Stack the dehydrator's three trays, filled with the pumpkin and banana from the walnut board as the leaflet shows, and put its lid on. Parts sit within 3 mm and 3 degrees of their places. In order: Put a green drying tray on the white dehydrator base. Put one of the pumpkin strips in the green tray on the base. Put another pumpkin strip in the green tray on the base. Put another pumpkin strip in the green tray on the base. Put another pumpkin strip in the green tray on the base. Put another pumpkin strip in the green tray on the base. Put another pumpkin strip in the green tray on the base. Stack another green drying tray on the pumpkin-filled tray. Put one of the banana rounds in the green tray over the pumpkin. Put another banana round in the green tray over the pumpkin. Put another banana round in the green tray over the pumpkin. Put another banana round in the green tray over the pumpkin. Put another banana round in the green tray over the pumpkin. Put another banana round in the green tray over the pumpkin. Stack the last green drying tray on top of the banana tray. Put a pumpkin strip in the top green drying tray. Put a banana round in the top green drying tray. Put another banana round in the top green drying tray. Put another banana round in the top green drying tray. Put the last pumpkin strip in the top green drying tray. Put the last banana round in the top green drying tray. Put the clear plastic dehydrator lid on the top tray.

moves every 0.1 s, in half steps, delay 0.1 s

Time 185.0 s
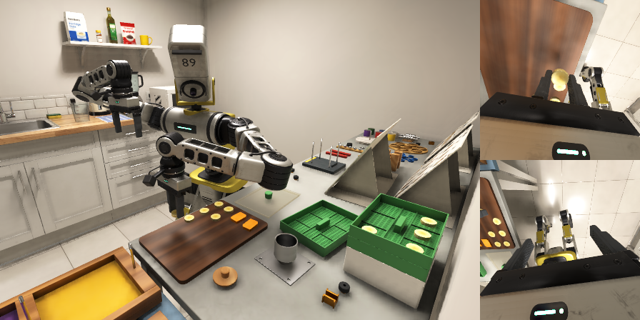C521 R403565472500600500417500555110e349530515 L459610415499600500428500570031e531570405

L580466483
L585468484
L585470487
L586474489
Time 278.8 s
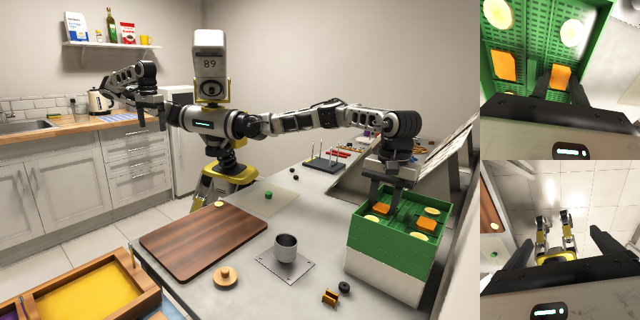C521 R418565494500600500417500555110e364530537 L593592389499600500429499570037e581545459

L500488500
L500480500
L500474500
L500470500
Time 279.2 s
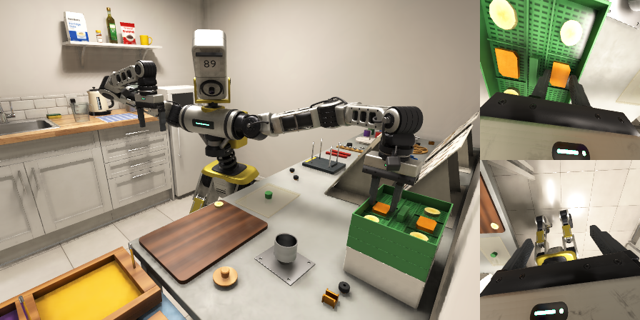C521 R418565494500600500417500555110e364530537 L593588389500600500429500570037e580543459

L500468500
L500468500
L496470501500500500505
L484474509
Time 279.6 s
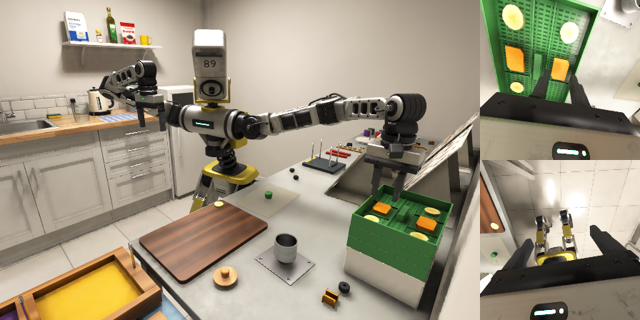C521 R418565494500600500417500555110e364530537 L593581389499600500429500570042e579540458

L469482518
L451490531
L437496539
L425500543
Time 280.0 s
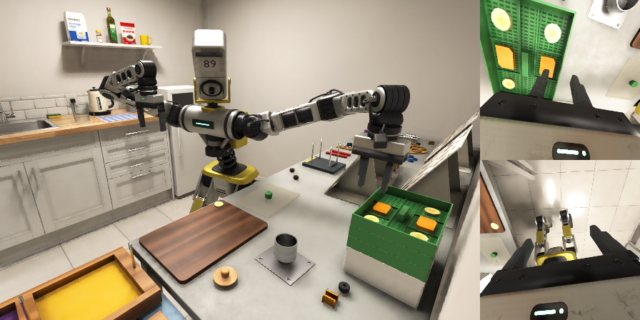C521 R418565494500600500417500555110e364530537 L581579396500600500429500570042e582538466

L416504542500498500503
L412508542
L411512541501500502500
L410516539501500502496e506500511
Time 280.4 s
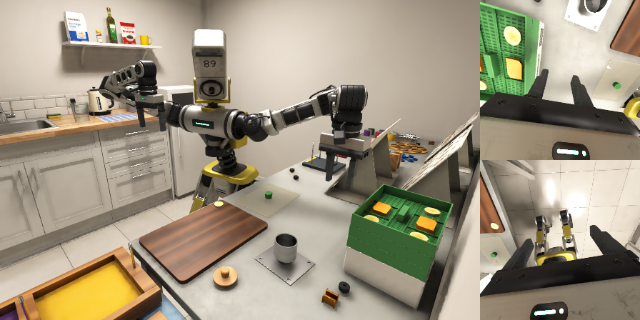C521 R418565494500600500417500555110e364530537 L564580404500600500428500570045e584535473

L411518538
L410522536
L412522535
L412524535
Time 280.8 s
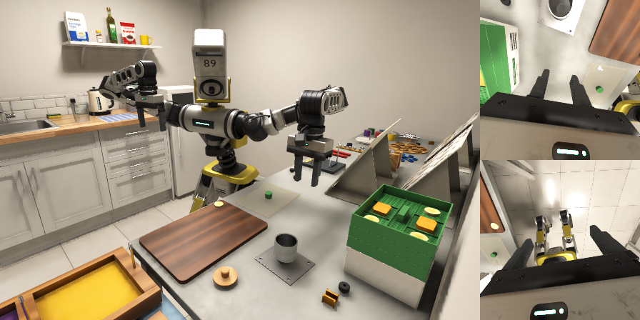C521 R418565494500600500417500555110e364530537 L545585412501600500428501570041e584535473

L413524537
L414526538
L416528537
L417530536
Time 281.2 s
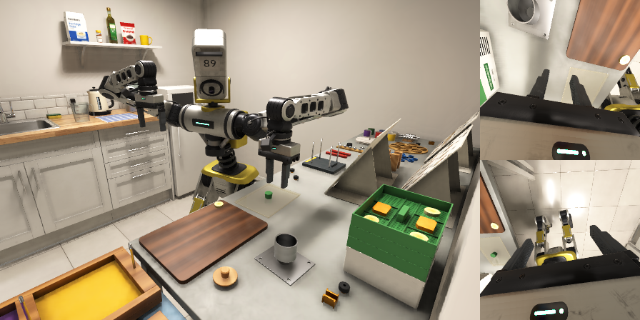C521 R418565494500600500417500555110e364530537 L526590420501600500428501570041e582537466

L420532539
L419534542e471498454
L420536544
L423538544
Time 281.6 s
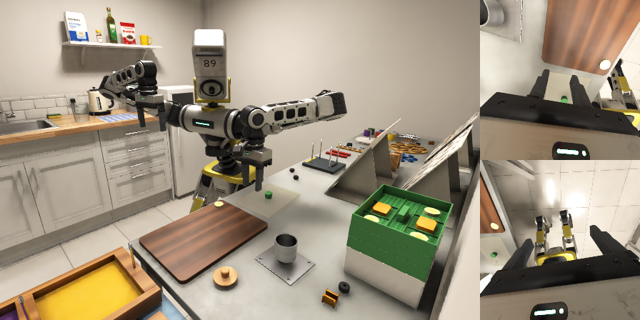C521 R418565494500600500417500555110e364530537 L509598430501600500428501570041e575536456

L426538547
L429538552
L433538554
L439538552
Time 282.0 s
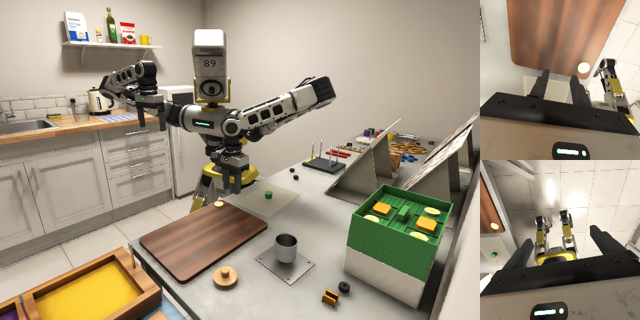C521 R418565494500600500417500555110e364530537 L494606441501600500428501570041e559524449

L447540546
L463542534
L478544521e456508470
L489540508e481528467
